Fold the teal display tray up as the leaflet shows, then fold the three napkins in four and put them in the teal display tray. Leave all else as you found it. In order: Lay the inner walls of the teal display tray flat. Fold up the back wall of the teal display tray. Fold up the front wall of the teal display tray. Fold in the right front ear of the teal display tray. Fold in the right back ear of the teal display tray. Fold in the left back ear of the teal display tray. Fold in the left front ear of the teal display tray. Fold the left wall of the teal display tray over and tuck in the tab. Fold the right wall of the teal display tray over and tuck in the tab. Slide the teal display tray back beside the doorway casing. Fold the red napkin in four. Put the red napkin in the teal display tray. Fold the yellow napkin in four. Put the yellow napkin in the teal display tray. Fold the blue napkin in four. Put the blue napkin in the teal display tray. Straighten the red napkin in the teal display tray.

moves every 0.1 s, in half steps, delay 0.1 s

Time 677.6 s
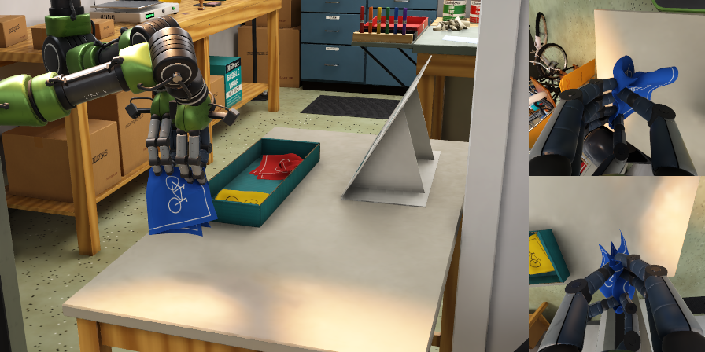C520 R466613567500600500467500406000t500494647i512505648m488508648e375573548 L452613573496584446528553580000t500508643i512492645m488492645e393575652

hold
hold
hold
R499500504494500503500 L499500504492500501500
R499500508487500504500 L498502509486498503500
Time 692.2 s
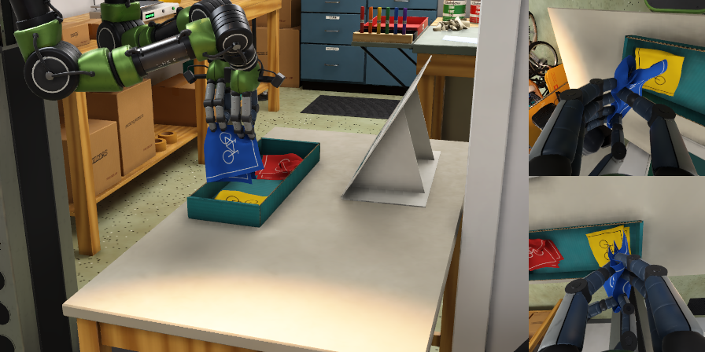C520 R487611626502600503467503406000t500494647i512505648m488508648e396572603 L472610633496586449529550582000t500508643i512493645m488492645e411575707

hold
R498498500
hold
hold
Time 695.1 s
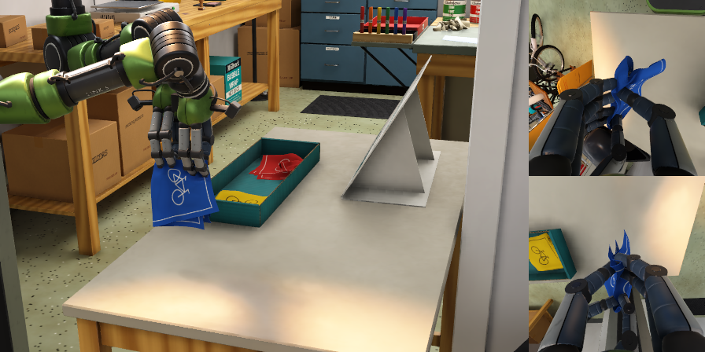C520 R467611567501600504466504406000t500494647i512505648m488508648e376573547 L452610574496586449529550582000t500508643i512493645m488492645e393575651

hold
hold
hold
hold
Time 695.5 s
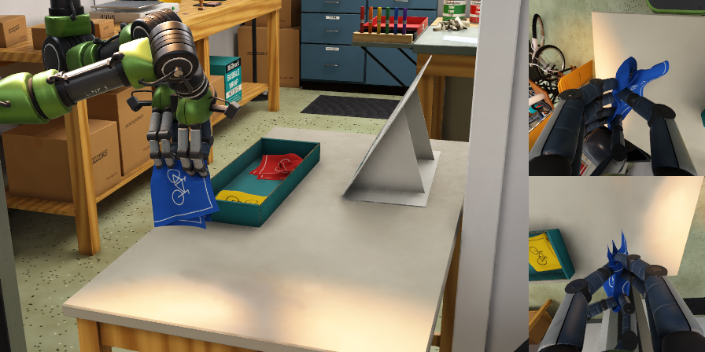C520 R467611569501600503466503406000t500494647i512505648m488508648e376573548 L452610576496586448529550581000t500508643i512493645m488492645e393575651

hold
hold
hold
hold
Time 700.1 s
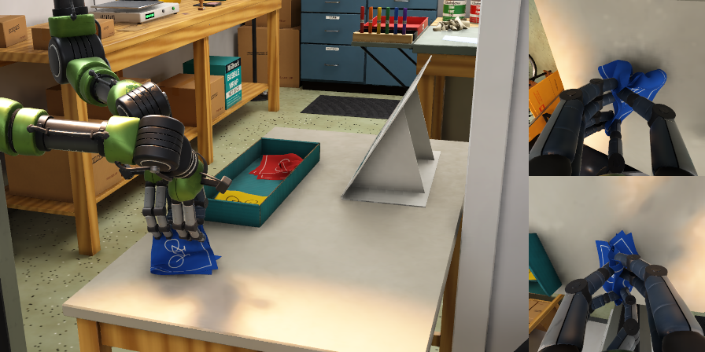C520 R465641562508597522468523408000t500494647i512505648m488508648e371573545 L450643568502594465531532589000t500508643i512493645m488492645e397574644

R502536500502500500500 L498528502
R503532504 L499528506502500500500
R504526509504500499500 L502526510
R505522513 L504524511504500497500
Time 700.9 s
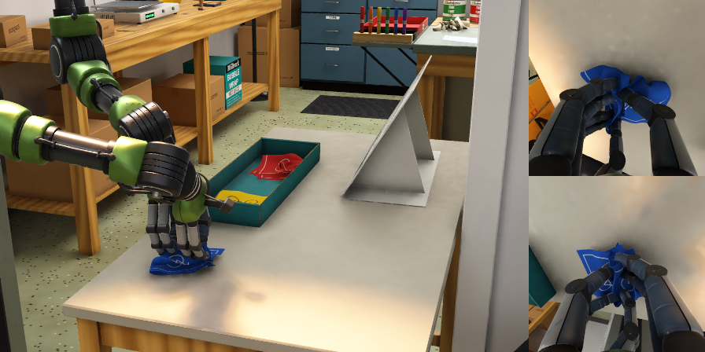C520 R466649564508597524468526409000t500494647i512505648m488508648e374573544 L451651570504595468532530590000t500508643i512493645m488492645e398574643

hold
Rm500491496 Lt500495498m500504499
Rt500505496i500497497m500497497 Lt500500499i500499500m500499500
Rt500491499i500509499m500508499 Lt500510502i500490501m500491501
Rt500482499i500517499m500515499 Lt500516503i500484502m500485502
Rt500481500i500519500m500517500 Lt500516503m500486502
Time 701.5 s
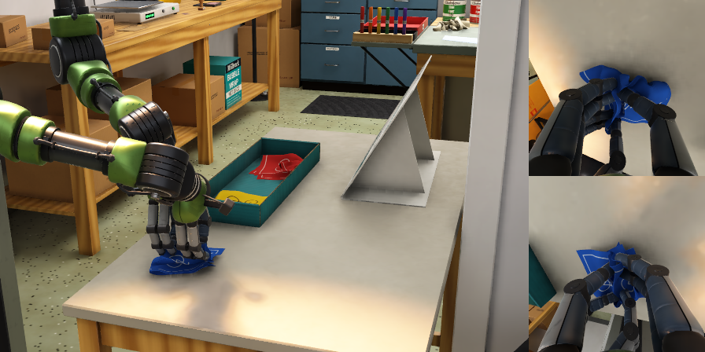C520 R466649564509597524468526409002t500490646i512509647m488510647e374573544 L451651570504595468532529590007t500512644i512488645m488488645e398574643

Rt500488500i500513500m500511500 Lt500511501i500491501m500491501
Ri500506500 Lt500505500
hold
hold
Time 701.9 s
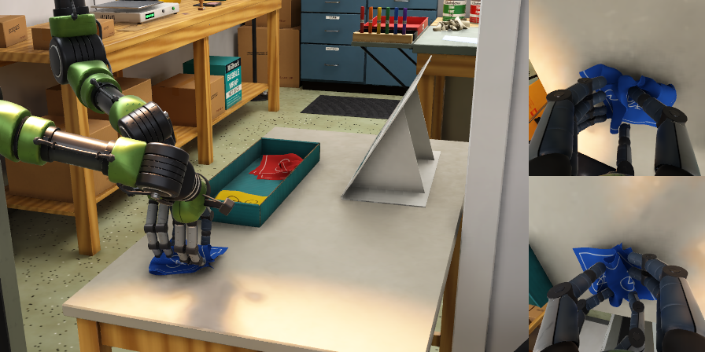C520 R466649564509597524468526409032t500475646i512524647m488524647e374573544 L451651570504595468532529590032t500526645i512477647m488477647e398574643

R498496502 L498498500
R498494502 L498494500t500499500
R498486502 L498484500
R498478502 L498474502
R498466502 L498462502
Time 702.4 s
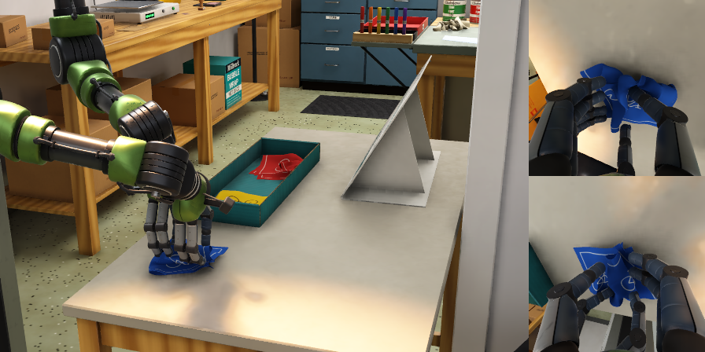C520 R466648564509597524468526409032t500475646i512524647m488524647e374573545 L451650570504595468532529590031t500525645i512476647m488476647e398574643

R498460502 L498456502
R498468500 L500466500
R498482500
L498494500
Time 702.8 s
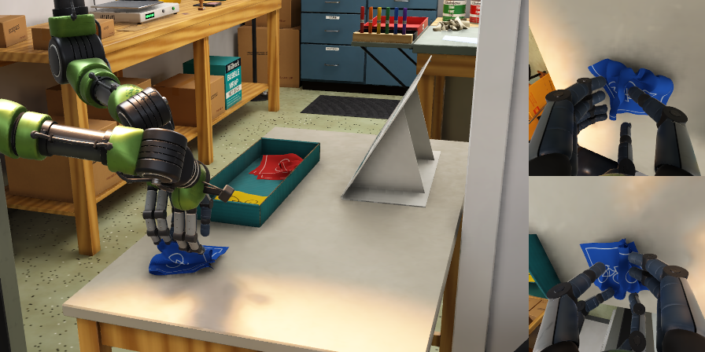C520 R466643564509597524468526409032t500475646i512524647m488524647e372573545 L451643570504595468532529590031t500525645i512476647m488476647e397574644

hold
L498498500
R498498500 L498498502
R496490491498498500500 L503492507503504504500
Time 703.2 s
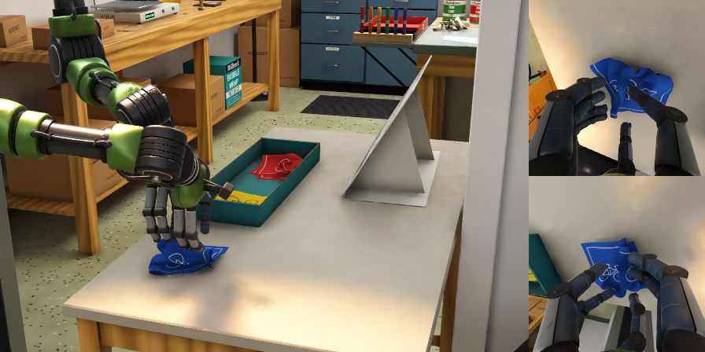C520 R466642564509597524468526409032t500475646i512524647m488524647e372573545 L451643570504595468532529590031t500525645i512476647m488476647e397574644

R493482475496498501500 L509484517505508507500
R491468453493496503500 L519472527510514512500
R487462433490492502500 L527462536513520516500
R487466419486480499500 L529462537515526514500
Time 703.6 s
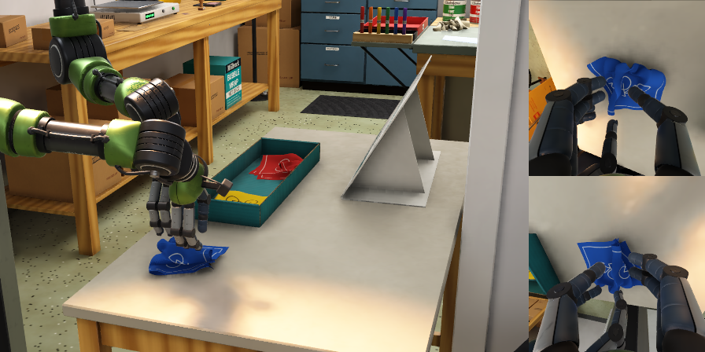C520 R465639559507597522469523408032t500475646i512524647m488524647e372573544 L453640573497596471535528589031t500525645i512476647m488476647e398574644

R485478411482470491500 L525470534512532508500
R483488410479462488500 L520480529510534500500
R483492410477460488500 L517488523507536497500
R483494410477460488500 L516494521507536493500
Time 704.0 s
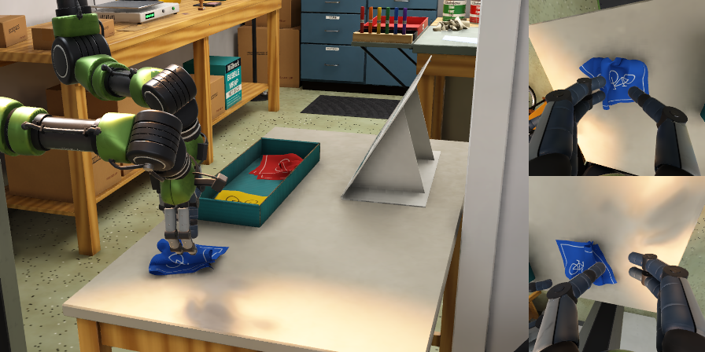C520 R463635541510599512490513401032t500475646i512524647m488524647e373573542 L458635579488597480552523582031t500525645i512476647m488476647e400574643

R485496411477460488500 L516496519507538493500
R485496421479460488500 L514496520507538493500
R486496436477460488500 L516494519507536493500
R489494453475460488500 L514494522505536493500
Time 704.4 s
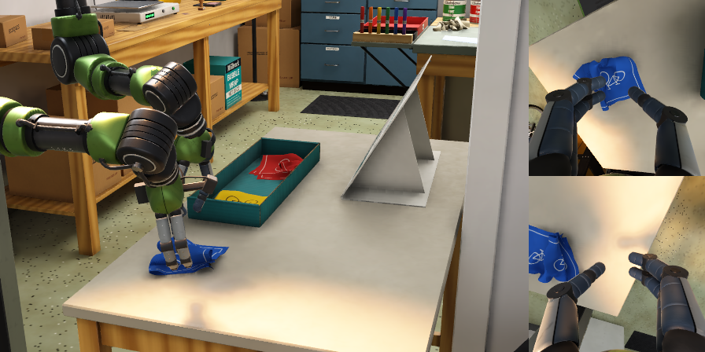C520 R461635528516599504512502401032t500475646i512524647m488524647e374573540 L460635582488598486568518571031t500525645i512476647m488476647e399574643

R492494469475460488500 L516494521505538493500
R494494477475460488500 L516494521505538493500
R494496481475460488500 L518494521507536493500
R494498481476460490500 L516496519507536493500
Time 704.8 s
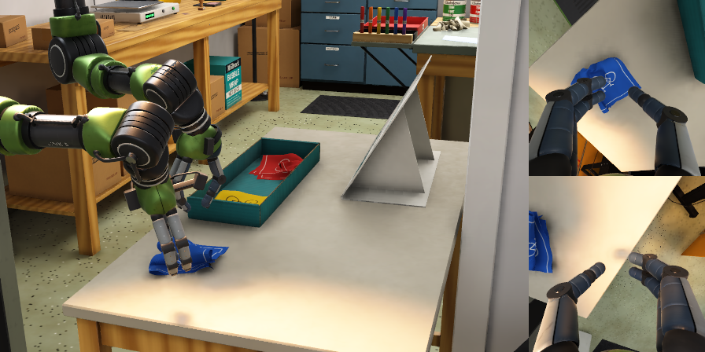C520 R460634521524597494537485408032t500475646i512524647m488524647e373573540 L464634586490599493584513552031t500525645i512476647m488476647e397574646

R494498481476460490500 L515496517505536493500
R494496479475460488500 L515496514503538493500
R492496479475460488500 L514498512501538494500
R491496483476460492500 L514500510501538494500
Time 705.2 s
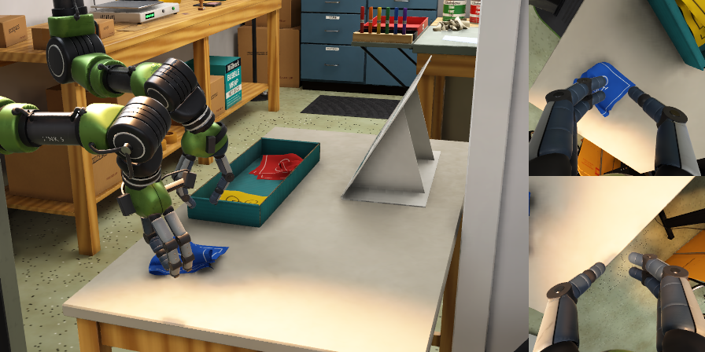C520 R460634518532594488554472421032t500475646i512524647m488524647e371573541 L466633589492600497593509535031t500525645i512476647m488476647e396575648

R490498490477458498500 L516502507499536494500
R493496493478458502500 L515502505499536494500
R493496497478458504500 L515502505499538494500
R492498500478458504500 L515502505501538494500
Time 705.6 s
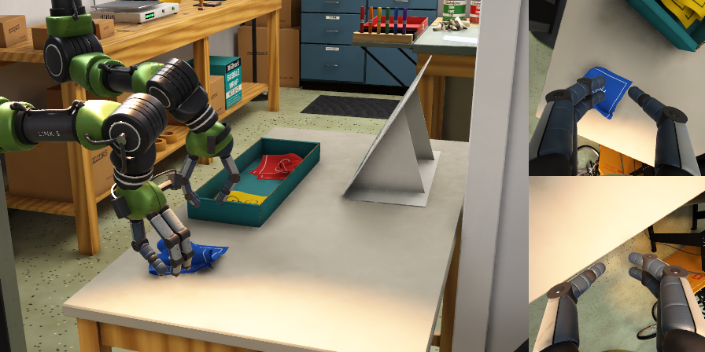C520 R459633516537591484573460444032t500475646i512524647m488524647e369574542 L469634590495600499599506510031t500525645i512476647m488476647e394575650

R492498500478458504500 L515500505501538494500
R492496500478458504500 L515500505499538496500
R492496500478458504500 L513500506499538496500
R492496500479458506500 L514500508499538494500
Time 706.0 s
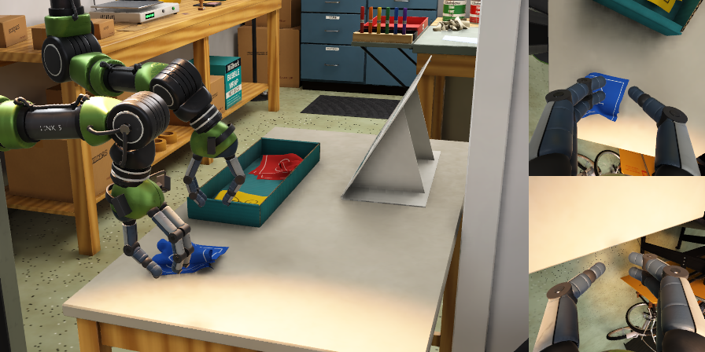C520 R457633515540590482585457470032t500475646i512524647m488524647e367574544 L473634591497600500599503487031t500525645i512476647m488476647e393575651

R492498500481456506500 L513500506499536494500
R493496497481456506500 L511500506499530496500
R492496500480456504500 L509500502499522496500
R492496500478458504500 L504500501500512498500
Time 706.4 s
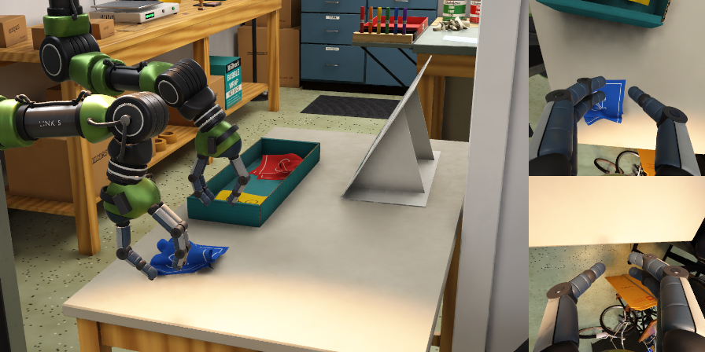C520 R457632515542589483590457498032t500475646i512524647m488524647e365574545 L475634592500600500595500469031t500525645i512476647m488476647e392575652

R492498501478458504500 L500500502
R494498503481458508500
R495498507481458510500
R496498509484458511500
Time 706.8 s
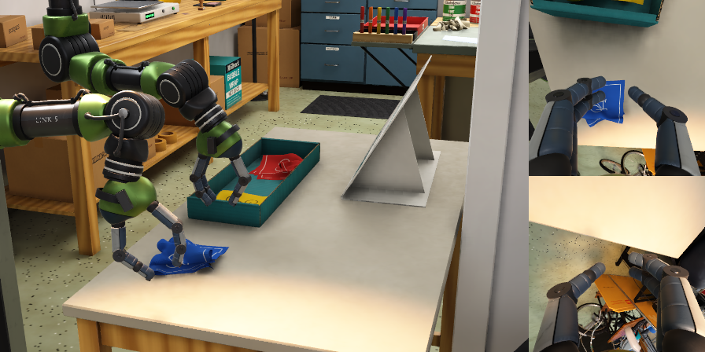C520 R456632515543589483589461522032t500475646i512524647m488524647e363574545 L475634592500600500594500467031t500525645i512476647m488476647e391575652

R494498511484456511500
R494498509484456513500
R494498509482456512500
R494498511482458512500
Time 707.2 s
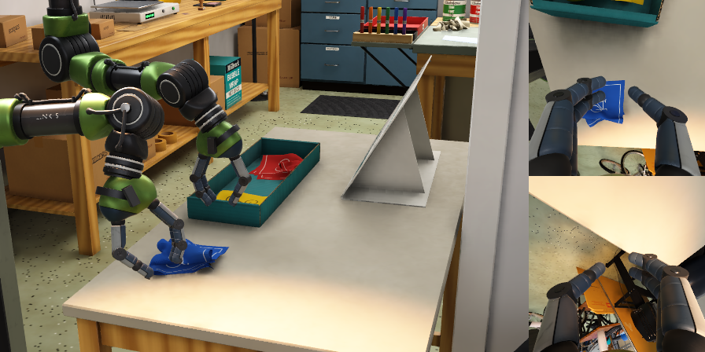C520 R455632517541590485582471549032t500475646i512524647m488524647e361575546 L475634592500600500594500467031t500525645i512476647m488476647e391575652

R494498511484458511500
R494498513484458513500
R496500511484456513500
R494500513484456513500
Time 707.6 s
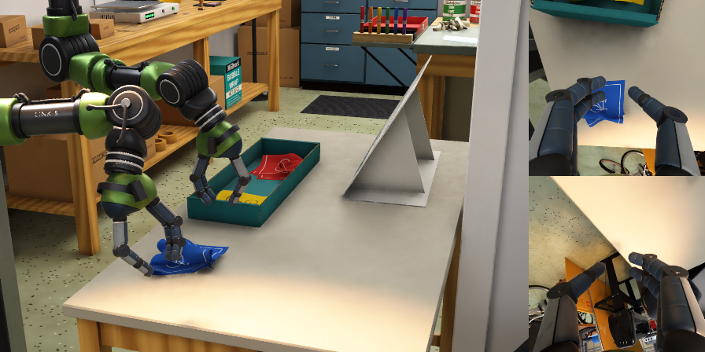C520 R454632519537592486567484573032t500475646i512524647m488524647e359575547 L475634592500600500594500467031t500525645i512476647m488476647e391575652

R494500511484456511500
R494498513484456511500
R496498511484456511500
R496498511486456513500
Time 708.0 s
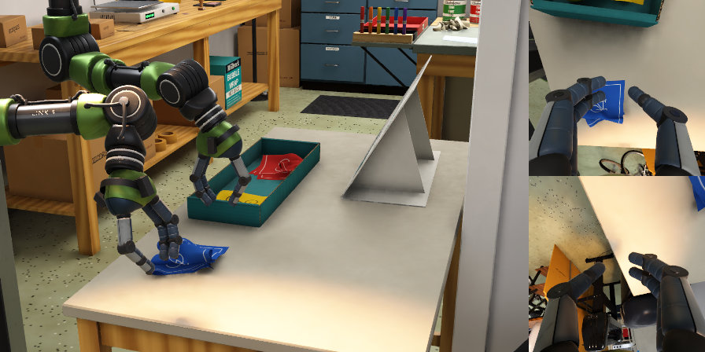C520 R454632521534593487549494587032t500475646i512524647m488524647e357575547 L475634592500600500594500467031t500525645i512476647m488476647e391575652

R498498513488456512500
R501498514492456514500
R503498514492456514500
R501498514494456513500
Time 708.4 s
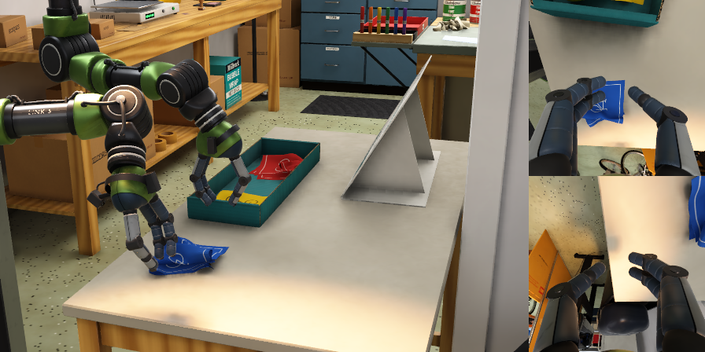C520 R454632523530595489524503597032t500475646i512524647m488524647e355575547 L475634592500600500594500467031t500525645i512476647m488476647e391575652

R501498514494456513500
R501498514494456513500
R503498514492456514500
R501498514493454516500
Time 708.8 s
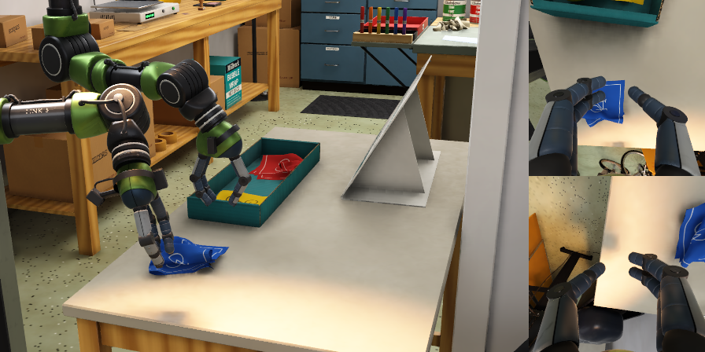C520 R454632525523597493494509599032t500475646i512524647m488524647e353575547 L475634592500600500594500467031t500525645i512476647m488476647e391575652

R501498516493454516500
R501498516495454515500
R501498514494456513500
R503500514496456513500
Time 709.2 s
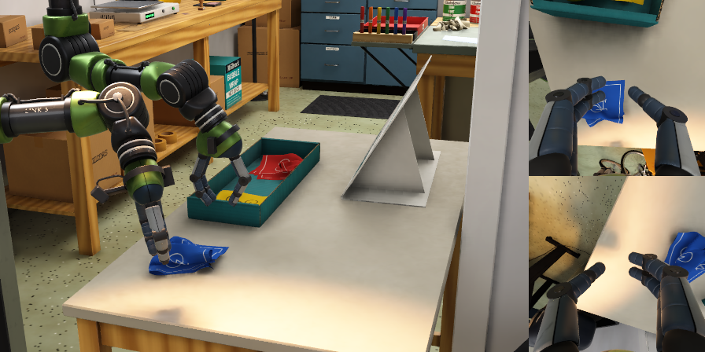C520 R454632528516599495466511594032t500475646i512524647m488524647e353575547 L475634592500600500594500467031t500525645i512476647m488476647e391575652

R503500514496454511500
R505500515498454511500
R505500515500454508500
R505500515500454508500
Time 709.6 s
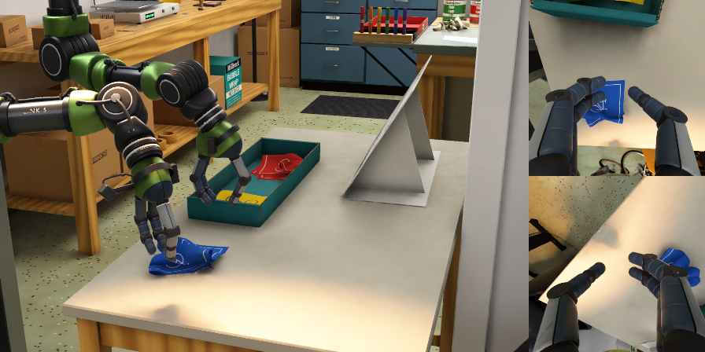C520 R455632530510599496442509581032t500475646i512524647m488524647e353575547 L475634592500600500594500467031t500525645i512476647m488476647e391575652

R505502515501452508500
R507502515502452510500
R507502515502454510500
R509500515500454508500
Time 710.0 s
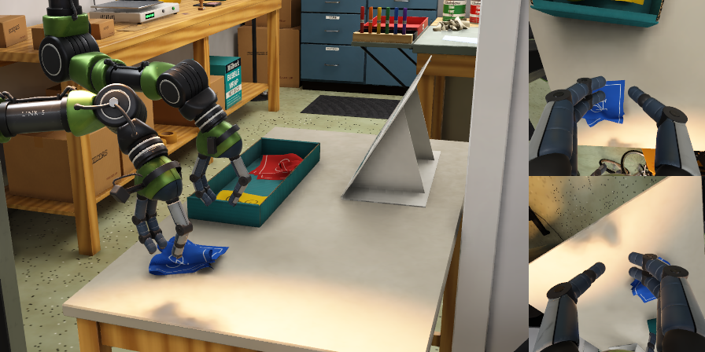C520 R456633533506600499423505564032t500475646i512524647m488524647e353575547 L475634592500600500594500467031t500525645i512476647m488476647e391575652

R507500515500456508500
R504500511501462506500
R504500509501472506500
R501500504500484502500
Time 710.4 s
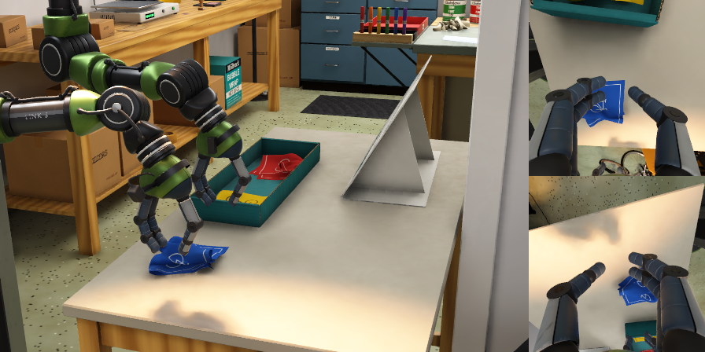C520 R457633535501600500410501543032t500475646i512524647m488524647e354575547 L475634592500600500594500467031t500525645i512476647m488476647e391575652

hold
hold
hold
L495504497
L493510493500498500500
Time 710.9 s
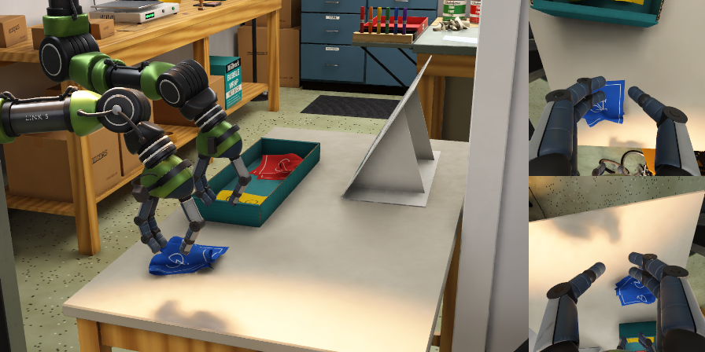C520 R457633535500600500408500538032t500475646i512524647m488524647e355575547 L475634592500600500594500467031t500525645i512476647m488476647e391575652

L491520485500496500500
L488528480500494502500
L487532476500494502500
L485536474500494500500
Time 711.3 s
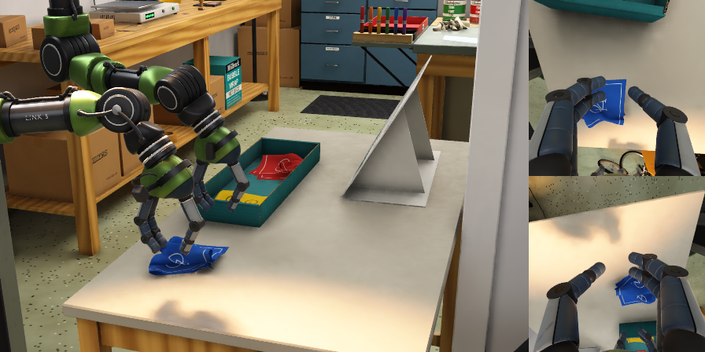C520 R457633535500600500408500538032t500475646i512524647m488524647e355575547 L474637590500600500595500469031t500525645i512476647m488476647e392575651

L485536474500494500500
L483536475500494500500
L483538477500494500500
L484540479500494500500
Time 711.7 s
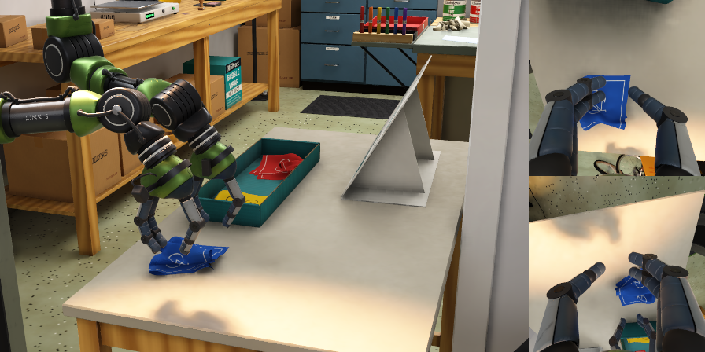C520 R457633535500600500408500538032t500475646i512524647m488524647e355575547 L472644585499600501596501472031t500525645i512476647m488476647e394575650

L489542484
L492540489
L495536497
L496526501
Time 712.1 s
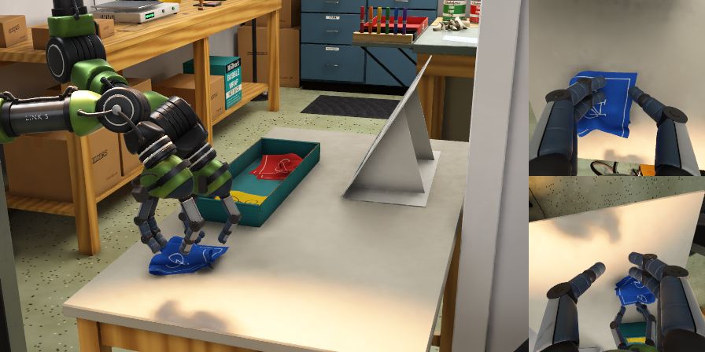C520 R457633535500600500408500538032t500475646i512524647m488524647e355575547 L470651582499600501597501475031t500525645i512476647m488476647e396575647

L498514500
L498506500
hold
hold
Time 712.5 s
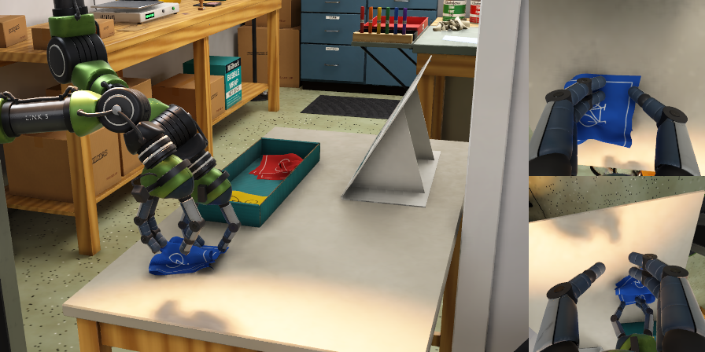C520 R457633535500600500408500538032t500475646i512524647m488524647e355575547 L470654582499600501597501475031t500525645i512476647m488476647e397575647

Lt500496500i500504500m500504500
Lt500495500i500505500m500505500
Li500505500m500505500
Lt500495500i500505500m500505500
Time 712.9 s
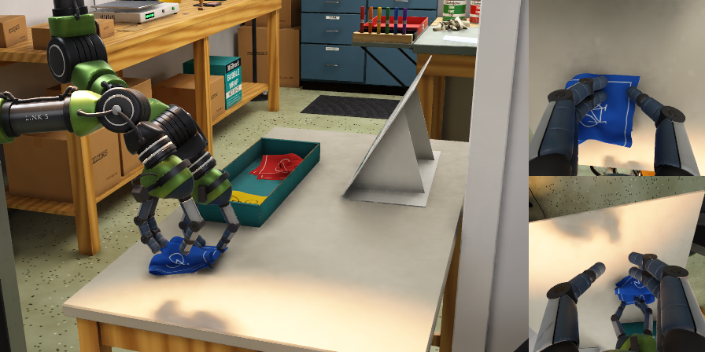C520 R457633535500600500408500538032t500475646i512524647m488524647e355575547 L470654582499600501597501475023t500521645i512480647m488480647e397575647

Lt500495500i500505500m500505500
Lt500495500i500505500m500505500
Lt500495500i500505500m500505500
Lt500495500i500505500m500505500
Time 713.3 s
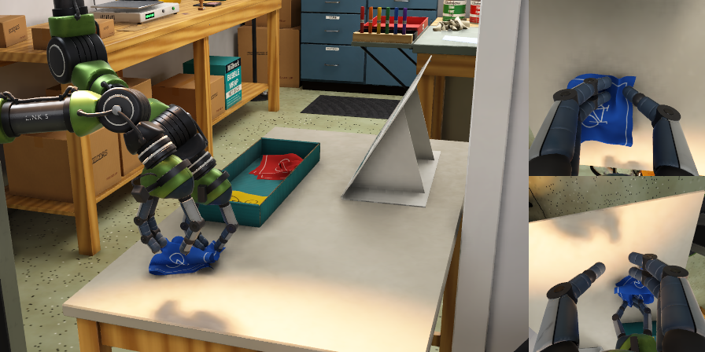C520 R457633535500600500408500538032t500475646i512524647m488524647e355575547 L470654582499600501597501475014t500516645i512485647m488485647e397575647

Lt500495500i500505500m500505500
Lt500495500i500505500m500505500
Lt500495500i500505500m500505500
Lt500495500i500505500m500505500
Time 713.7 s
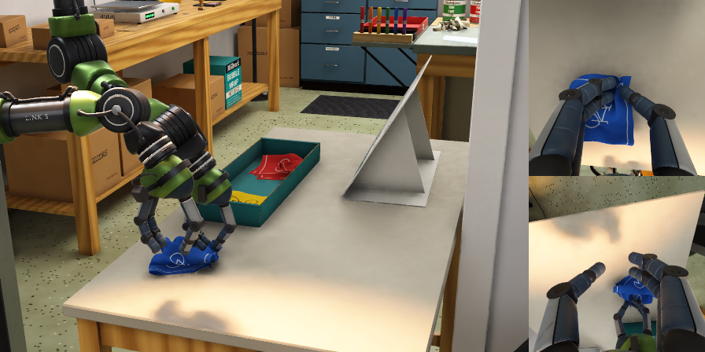C520 R457633535500600500408500538032t500475646i512524647m488524647e355575547 L470654582499600501597501475003t500511645i512491646m488490647e397575647

Lt500495500i500505500m500505500
Lt500495500i500505500m500505500
Lt500494500i500506500m500506500
Lt500498499i500506499m500507499
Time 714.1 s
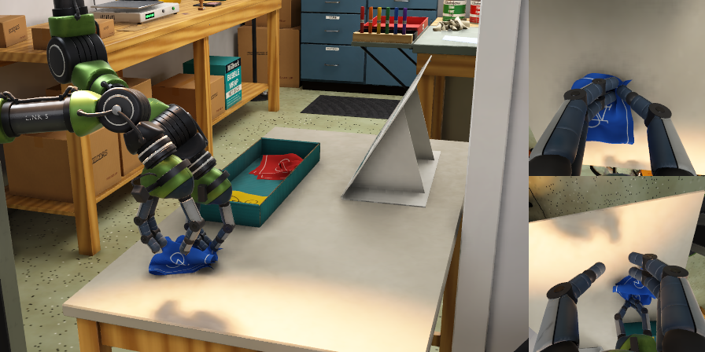C520 R457633535500600500408500538032t500475646i512524647m488524647e355575547 L470654581499600500597501475000t500508647i512494648m488493648e397575647

Lt500493497i500505498m500506498
Lt500489495i500508496m500509496
Lt500487495i500509496m500509496
hold
hold
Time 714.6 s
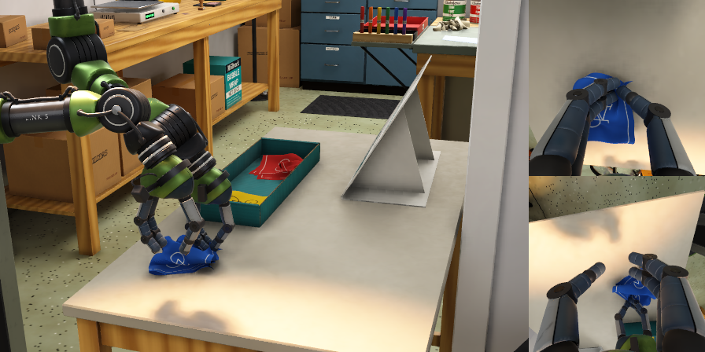C520 R457633535500600500408500538032t500475646i512524647m488524647e355575547 L470654581499600500597501475000t500508647i512496647m488495648e397575647

L496496503
L496486503
L505472505
L516462509500502500500
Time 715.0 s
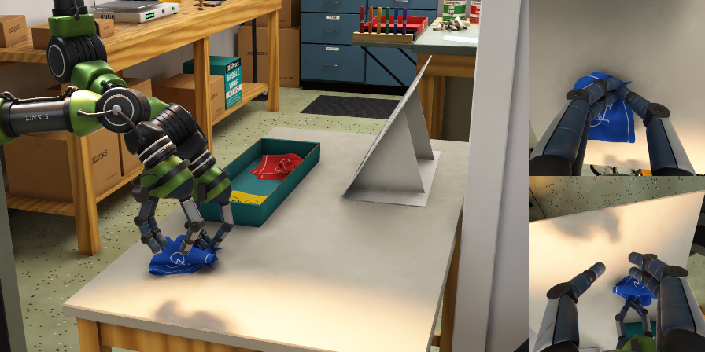C520 R457633535500600500408500538032t500475646i512524647m488524647e355575547 L470652582499600501597501475000t500507647i512496647m488495648e396575647

L528462517
L535468522500504500500
L541474525500506498500
L543476524500506498500
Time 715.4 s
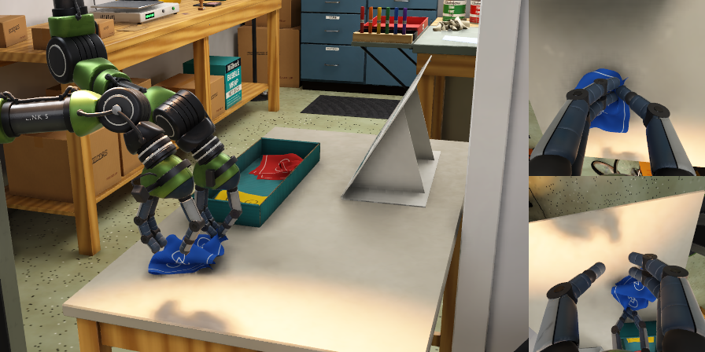C520 R457633535500600500408500538032t500475646i512524647m488524647e355575547 L474647584499600500596501473000t500507647i512496647m488495648e396575647

L545478524500506498500
L547480524
L549486523500504498500
L551490521
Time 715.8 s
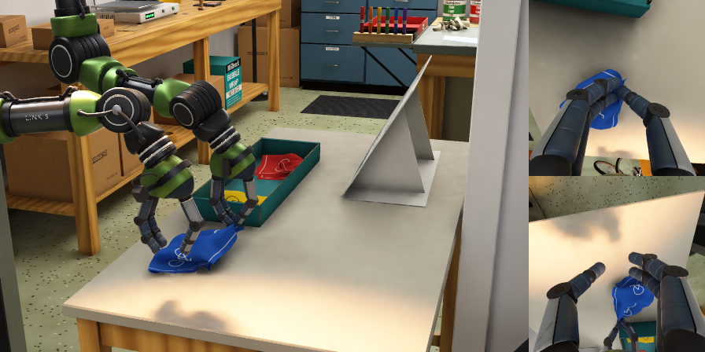C520 R457633535500600500408500538032t500475646i512524647m488524647e355575547 L482644589500600500595500470000t500507647i512496647m488495648e398574647

L553492521
L552494519500502500500
L552496519
L552494519500504500500
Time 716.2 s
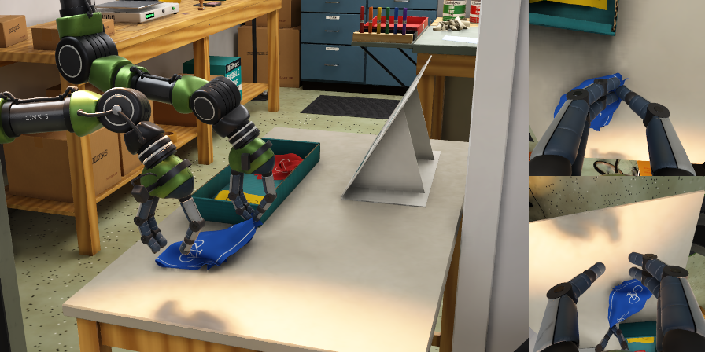C520 R457633535500600500408500538032t500475646i512524647m488524647e354575547 L492643592500600500595500469000t500507647i512496647m488495648e402574644

L552494519
L550494517
L541496515500502498500
L530496511
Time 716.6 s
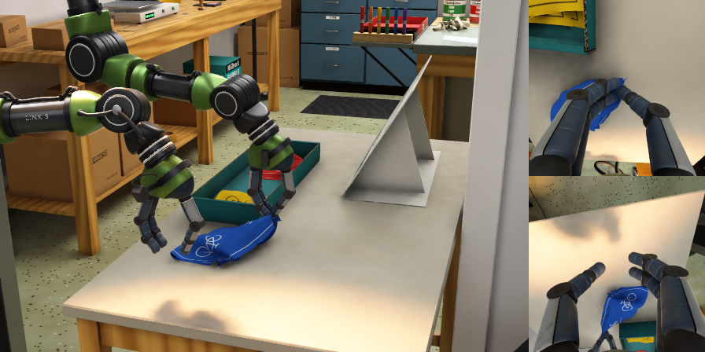C520 R457633535500600500408500538032t500475646i512524647m488524647e354575547 L501642595500600500595500467000t500507647i512496647m488495648e408573642

hold
hold
hold
hold
R502500510502500502500 L500500500498500500500
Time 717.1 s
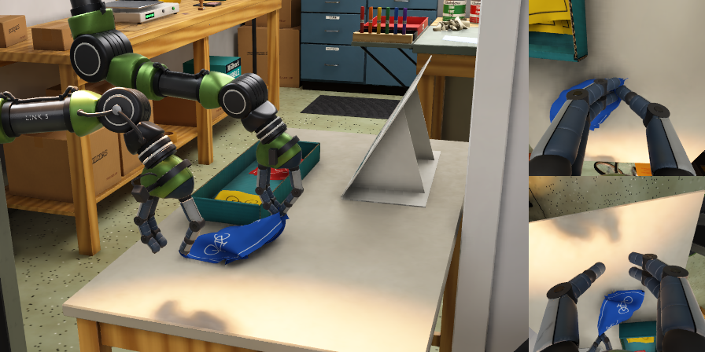C520 R457633535500600500408500538032t500475646i512524647m488524647e354575547 L504642596500600500594500467000t500507647i512496647m488495648e411572641

R508502519505500503500 L500500502494500503500
R516506534509500504500 L500500502489500504500
R523510545513500504500 L499500504487498505500
R526514552515502505500 L498500502489498504500
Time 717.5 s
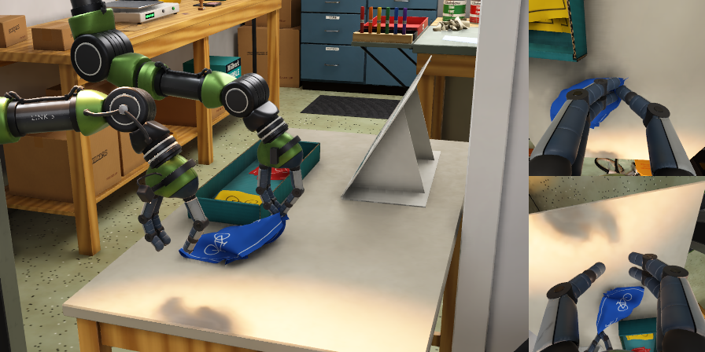C520 R460634540498600504408497538032t500475646i512524647m488524647e358575547 L504642596498600495594500467000t500507647i512496647m488495648e411572642

R526512552513502506500
R517508535
R508502519504500501500
hold
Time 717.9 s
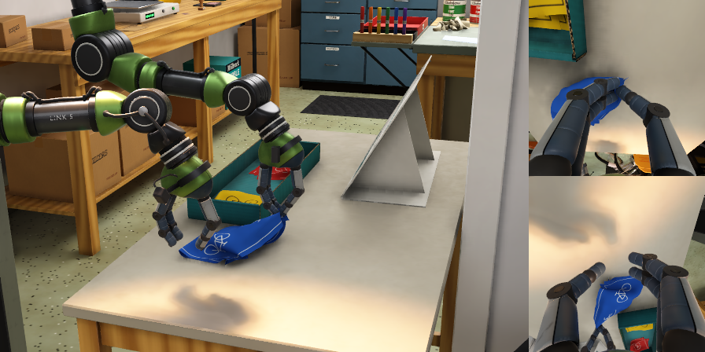C520 R463636547495599509408492539032t500475646i512524647m488524647e363574547 L504642596497600492595500468000t500507647i512496647m488495648e411573642

hold
hold
L499500504
L501500508502500500500
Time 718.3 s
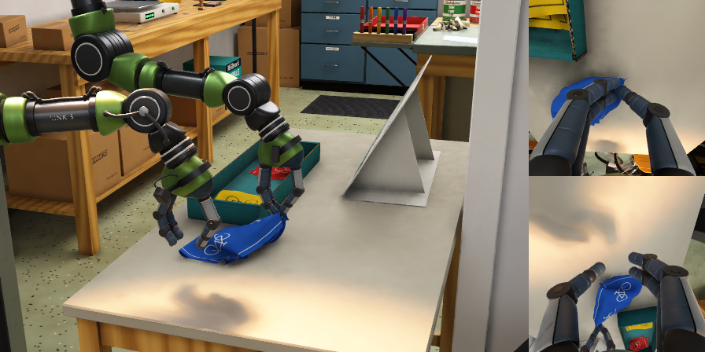C520 R463636547496599510408492539032t500475646i512524647m488524647e363574547 L504642596497600492595500468000t500507647i512496647m488495648e411573642

L505502513504498499500
L507502515504498497500
L505502513504498497500
hold
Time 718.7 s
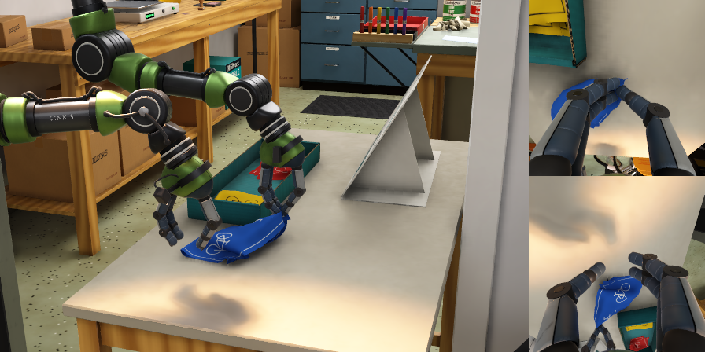C520 R463636547496599510408492539032t500475646i512524647m488524647e363574547 L505643599498600494595500468000t500507647i512496647m488495648e411572642

hold
hold
hold
R503502507502500502500 L500498500500498500500
R509504517504500501500 L500498500498494500500
